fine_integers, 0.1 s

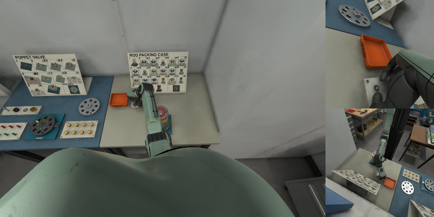R 456 535 23, 0 0 -100, 7 100 0, 18, tips 22 28 129, 23 79 130, 8 52 89, -13 49 80. Base. Head 34 58. Camera 87 39 878, 44 30 -85, 56 -83 0
45565,53454,2340,1138,31377,-51,1832,2203,2829,12942,2319,7905,13010,826,5238,8940,-1328,4850,8011,0,0,0,5984,10104

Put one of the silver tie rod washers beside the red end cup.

45572,53472,1323,1137,31361,-21,1140,2303,3530,12642,2419,7405,12810,826,5238,8640,-1328,4850,7711,2,0,-3,5959,10104
